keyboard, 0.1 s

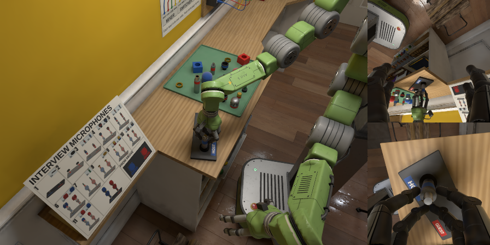R 102 871 670, 0 100 0, -84 0 54, 26, tips 18 -21 146, 18 21 147, -18 8 147, -18 -6 147. L 193 765 295, -18 87 47, -94 0 -35, 126, tips 18 74 147, 18 -74 147, -18 -74 147, -18 74 147. Base. Camera 946, 0 76 65, 100 0 0

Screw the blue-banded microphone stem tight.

R> d1 s1 e4 x13 thumb 0 6 -2 index 0 -9 -3 middle 0 -6 -4 ring 0 7 -4
